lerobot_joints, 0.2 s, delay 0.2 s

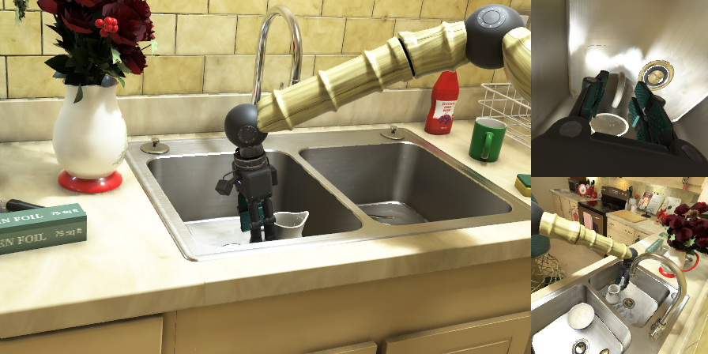R joints 118 36 35 80 -61 -71 -20, 836 -396 861, -15 -14 -98, 71 -70 -1, 45. Torso joints 584. Camera 400 843 1549, 30 -87 -40, -92 -37 10
{"j1.pos": 118.1, "j2.pos": 35.8, "j3.pos": 34.6, "j4.pos": 80.0, "j5.pos": -61.1, "j6.pos": -71.2, "j7.pos": -19.9, "grip.pos": 40, "t1.pos": 583.9}

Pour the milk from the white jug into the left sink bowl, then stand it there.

{"j1.pos": 121.0, "j2.pos": 35.2, "j3.pos": 34.6, "j4.pos": 80.0, "j5.pos": -59.3, "j6.pos": -73.7, "j7.pos": -20.4, "grip.pos": 48, "t1.pos": 583.9}
